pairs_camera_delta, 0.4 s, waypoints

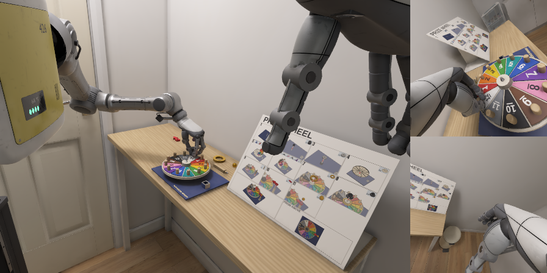R 119 0 231, -5 92 38, 99 -1 17, 104, tips 9 -10 133, 25 112 135, 7 113 135, -11 113 131. L -50 68 1043, 3 92 39, -89 -16 43, 1, tips 17 -42 134, 26 -57 135, 6 -62 135, -11 -47 60. Base. Camera 519, 5 -93 -38

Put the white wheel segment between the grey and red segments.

R: position x=+0 y=+0 z=+0 rotation rx=+0.0 ry=+0.0 rz=-0.1 | L: position x=+1 y=-1 z=+0 rotation rx=-0.4 ry=+0.0 rz=+0.0 grip=+4 thumb thumb_x=+0 thumb_y=+2 thumb_z=+0 index index_x=+0 index_y=-3 index_z=+0 middle middle_x=+0 middle_y=-2 middle_z=+0 ring ring_x=+0 ring_y=+1 ring_z=+0 | base forward=+0 left=+0 turn_left=+0.0
